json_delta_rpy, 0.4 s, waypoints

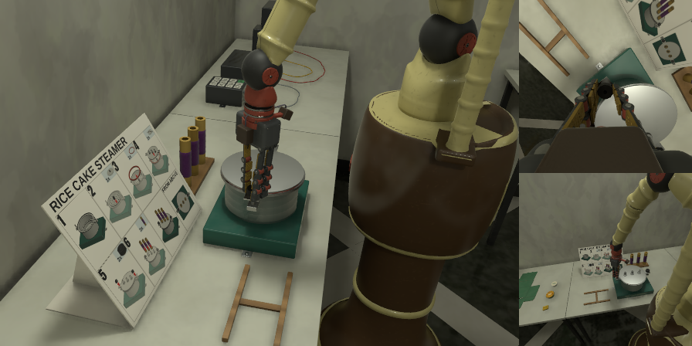R 393 327 171, 1 1 -100, 87 -49 0, 29. Base. Camera 141 1211 760, 22 -83 -51, -95 -30 6

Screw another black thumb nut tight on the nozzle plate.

{"arm": {"position": {"x": -1.3, "y": -1.9, "z": 1.2}, "rotation": {"roll": -0.4, "pitch": 0.3, "yaw": -32.0}, "grip": 0.19}, "base": {"forward": 0.5, "left": -0.8, "turn_left": 0.0}}
